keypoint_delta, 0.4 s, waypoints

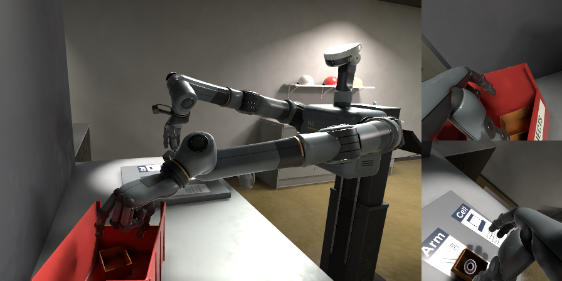R -134 248 941, 0 100 0, -34 0 94, 80, tips 17 -1 124, 28 95 125, 6 95 125, -17 95 121. L -163 295 465, -33 93 -15, 67 34 65, 44, tips 17 -4 124, 27 -84 125, 6 -44 67, -13 -41 60. Camera 1439, 1 22 97, 100 -3 0

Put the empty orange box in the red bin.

R501500500501499496498499504t500500500i500500500m500500500r500500500 L509416503487499494484486489t500502500i500495500m500500507r500501506
